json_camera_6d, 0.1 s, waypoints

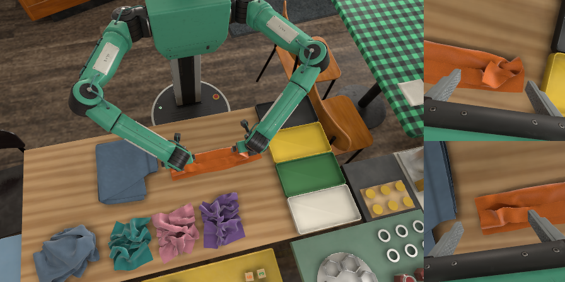R -146 91 1259, -11 13 99, 97 -21 13, 109. L 152 28 1302, -10 12 99, 97 -21 13, 110. Base. Camera 1293, 3 -41 -91
{"right": {"position": [-0.146, 0.091, 1.259], "rotation": [-0.224, -0.969, 0.103, 0.969, -0.210, 0.132], "gripper": 0.109}, "left": {"position": [0.152, 0.028, 1.302], "rotation": [-0.224, -0.970, 0.098, 0.969, -0.211, 0.127], "gripper": 0.110}, "base": [0.000, 0.000, 0.000]}

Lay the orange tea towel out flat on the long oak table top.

{"right": {"position": [-0.157, 0.063, 1.256], "rotation": [-0.245, -0.892, 0.380, 0.969, -0.211, 0.131], "gripper": 0.109}, "left": {"position": [0.143, 0.000, 1.298], "rotation": [-0.244, -0.894, 0.375, 0.969, -0.210, 0.129], "gripper": 0.110}, "base": [0.000, 0.000, 0.000]}
